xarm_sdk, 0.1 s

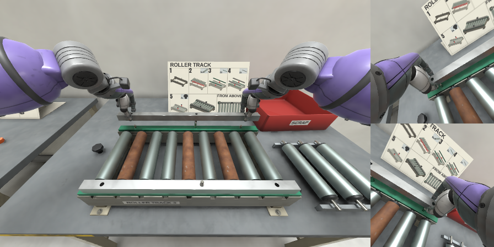R 575 -219 952, 0 0 -100, 100 0 0, 7, tips 15 31 124, 15 62 125, 6 45 63, -10 43 56. L 576 201 953, 0 0 -100, -100 0 0, 7, tips 16 -32 124, 17 -62 125, 6 -45 63, -10 -43 56. Base. Head 0 39. Camera 200 0 1216, 78 0 -63, 0 -100 0
right.set_servo_cartesian([574.9, -218.7, 952.5, 179.8, 0.1, 90.0])
right.set_gripper_position(61)
right.move_thumb(15.1, 31.2, 123.9)
right.move_index(15.3, 61.6, 125.3)
right.move_middle(6.5, 44.6, 62.8)
right.move_ring(-10.1, 43.0, 55.7)
left.set_servo_cartesian([576.2, 201.5, 952.8, -180.0, 0.0, -90.1])
left.set_gripper_position(60)
left.move_thumb(16.4, -32.0, 124.0)
left.move_index(17.3, -62.5, 125.3)
left.move_middle(6.1, -45.0, 62.9)
left.move_ring(-10.2, -43.1, 55.7)
base.move(0.0, 0.0, 0.0)
head.move(0.0, 38.9)

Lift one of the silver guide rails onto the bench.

right.set_servo_cartesian([574.8, -218.8, 958.8, 179.8, 0.0, 90.1])
right.set_gripper_position(0)
right.move_thumb(18.7, 60.8, 111.1)
right.move_index(21.5, 31.6, 111.4)
right.move_middle(6.4, 44.7, 62.7)
right.move_ring(-10.1, 42.2, 56.5)
left.set_servo_cartesian([575.7, 200.8, 959.9, -179.9, -0.1, -90.2])
left.set_gripper_position(0)
left.move_thumb(19.0, -61.0, 111.9)
left.move_index(20.4, -34.1, 112.1)
left.move_middle(6.1, -44.5, 63.2)
left.move_ring(-10.2, -43.2, 55.6)
base.move(-0.1, 0.0, 0.0)
